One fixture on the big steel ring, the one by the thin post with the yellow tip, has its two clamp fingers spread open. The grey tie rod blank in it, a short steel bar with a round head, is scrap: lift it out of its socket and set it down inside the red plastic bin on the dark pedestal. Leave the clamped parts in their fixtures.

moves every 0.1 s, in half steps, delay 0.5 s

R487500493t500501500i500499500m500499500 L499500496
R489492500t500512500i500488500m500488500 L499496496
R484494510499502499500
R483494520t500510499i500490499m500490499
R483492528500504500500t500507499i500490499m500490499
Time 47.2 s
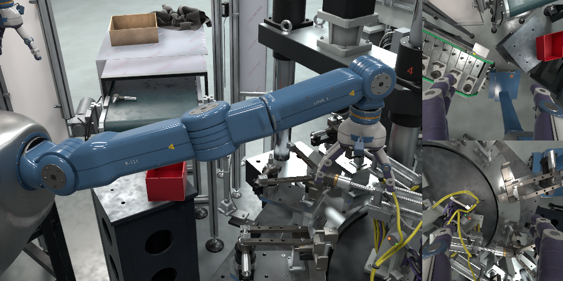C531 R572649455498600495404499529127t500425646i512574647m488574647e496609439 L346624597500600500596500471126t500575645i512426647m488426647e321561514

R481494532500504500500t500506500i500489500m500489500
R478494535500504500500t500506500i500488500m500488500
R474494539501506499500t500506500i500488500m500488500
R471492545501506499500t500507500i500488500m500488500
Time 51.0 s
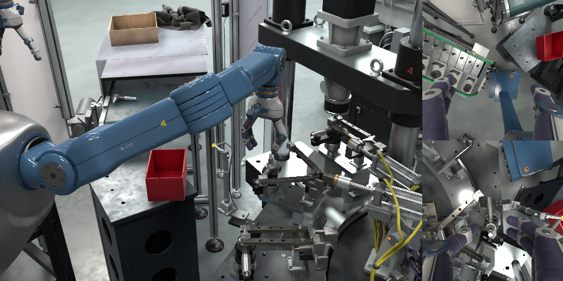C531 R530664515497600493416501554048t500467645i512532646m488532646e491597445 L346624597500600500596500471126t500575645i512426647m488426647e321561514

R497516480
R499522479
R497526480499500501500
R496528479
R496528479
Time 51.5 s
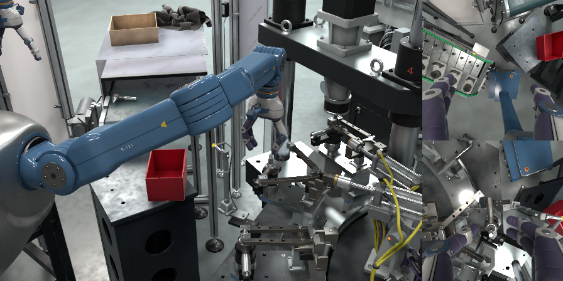C531 R530664515497600493416501554048t500467645i512532646m488532646e492598444 L346624597500600500596500471126t500575645i512426647m488426647e321561514

R496530479
R496530479500498500500
R496530479
R497528480
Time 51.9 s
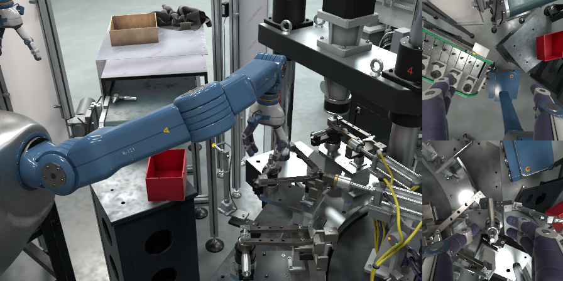C531 R530669514496600493416501554048t500467645i512532646m488532646e493601443 L346624597500600500596500471126t500575645i512426647m488426647e321561514

R496526482
R496522482499500501500
R496520482
R496516482
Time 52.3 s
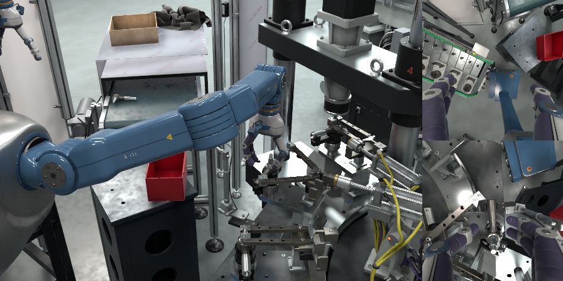C531 R530676513496600492415501553048t500467645i512532646m488532646e495606442 L346624597500600500596500471126t500575645i512426647m488426647e321561514

R495512483
R495506483
hold
hold
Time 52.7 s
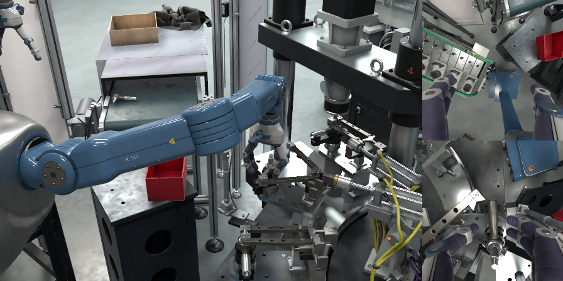C531 R531682513496600492415501553048t500467645i512532646m488532646e496608442 L346624597500600500596500471126t500575645i512426647m488426647e321561514

hold
R493494482t500505500i500495500m500495500
R492492483
Rt500505500
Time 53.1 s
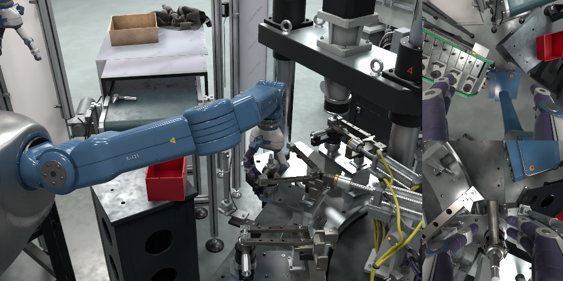C531 R531686513496600492415501552048t500467645i512532646m488532646e496609443 L346624597500600500596500471126t500575645i512426647m488426647e321561514

Rt500505500i500495500m500495500
Rt500505500i500495500m500495500
R495496483t500505500
Rt500505500i500495500m500495500
Rt500505500i500496500m500496500
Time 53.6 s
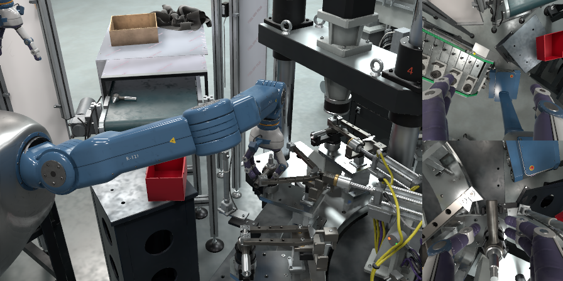C531 R531685513496600492415501552040t500471645i512528646m488528646e496609443 L346624597500600500596500471126t500575645i512426647m488426647e321561514

Rt500505500i500496500m500496500
Rt500505500i500496500m500496500
Rt500505500i500496500m500496500
Rt500500501i500496500m500496500
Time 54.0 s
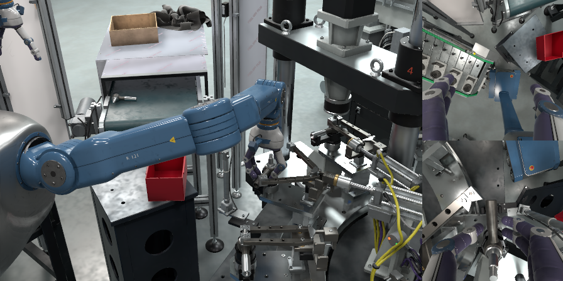C531 R531685513496600492415501552030t500476645i512523646m488523646e496609443 L346624597500600500596500471126t500575645i512426647m488426647e321561514

Rt500499500i500495500m500496500
R493496482i500501500m500496500
Ri500501500m500495500
Rm500495500
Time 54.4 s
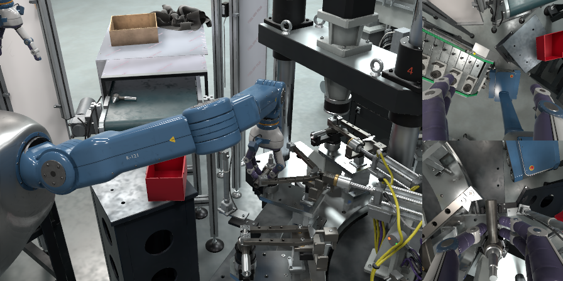C531 R531685513496600492415501552020t500482646i512518646m488518646e496609443 L346624597500600500596500471126t500575645i512426647m488426647e321561514

Rt500506498i500496499m500497499
Rt500516493i500487495m500490495
Rt500525488i500481492m500483491
R496492482t500526486i500480491m500480490
R496488482t500525487 L499498496
R496484482
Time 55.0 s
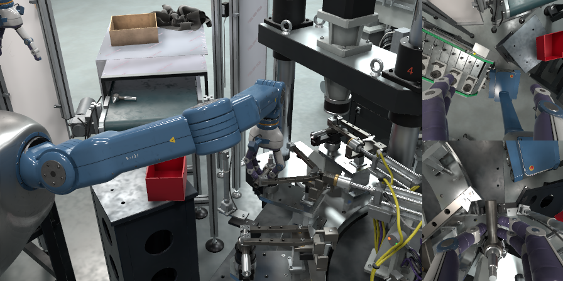C531 R530685513496600492415501552017t500481646i512517647m488513647e496609443 L346624597500600500596500471126t500575645i512426647m488426647e321561514

R495480483
R493480482
R493480482
R493484482
